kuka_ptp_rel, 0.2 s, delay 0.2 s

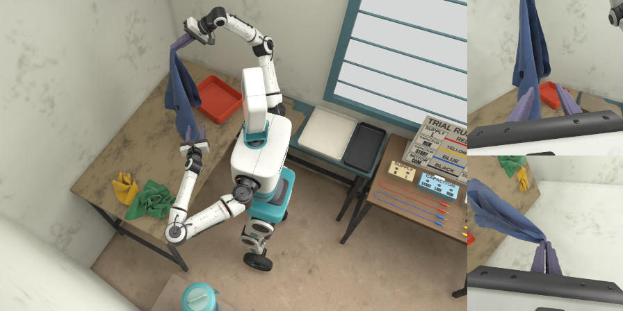R joints -30 137 85 71 110 -83 -85, 527 -234 1512, 76 30 -57, 46 37 81, 4. L joints 89 54 -81 139 -127 25 53, 388 -50 1204, 36 -91 -22, -90 -40 15, 57. Torso joints 404. Base. Camera -178 820 2596, 21 -48 -85, -94 -33 -4

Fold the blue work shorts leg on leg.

R: PTP_REL {A1 0.04, A2 -0.01, A3 0.01, A4 0.06, A5 0.00, A6 -0.02, A7 0.05}
R: GRIP(0.0)
L: PTP_REL {A1 0.09, A2 -8.25, A3 1.11, A4 -4.32, A5 -2.03, A6 6.34, A7 2.45}
L: GRIP(57.2)
